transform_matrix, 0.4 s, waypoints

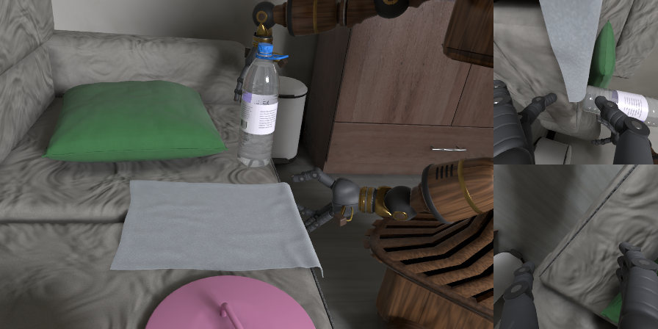R 671 17 100, 0 0 -100, 0 100 0, 126, tips 0 -75 145, 23 74 147, 0 74 147, -23 74 147. L 339 275 -8, 95 25 -20, 19 9 98, 59, tips 0 40 145, 23 -102 130, 0 -37 146, -23 -101 131. Camera -64 1067 514, 52 -72 -46, -78 -61 9
right matrix: -1.000 0.000 -0.001 0.671 0.000 1.000 0.000 0.017 0.001 0.000 -1.000 0.100; gripper: 0.126; thumb: 0.000 -0.075 0.145; index: 0.023 0.074 0.147; middle: 0.000 0.074 0.147; ring: -0.023 0.074 0.147
left matrix: -0.261 0.188 0.947 0.339 0.965 0.089 0.248 0.275 -0.038 0.978 -0.204 -0.008; gripper: 0.059; thumb: 0.000 0.040 0.145; index: 0.023 -0.102 0.130; middle: 0.000 -0.037 0.146; ring: -0.023 -0.101 0.131

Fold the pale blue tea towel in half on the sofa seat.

right matrix: -1.000 0.000 0.000 0.671 0.000 1.000 0.000 0.017 0.000 0.000 -1.000 0.100
left matrix: -0.261 0.189 0.947 0.361 0.965 0.089 0.248 0.282 -0.038 0.978 -0.205 -0.007; gripper: 0.060; thumb: 0.000 0.040 0.144; index: 0.023 -0.103 0.129; middle: 0.000 -0.038 0.146; ring: -0.023 -0.103 0.129
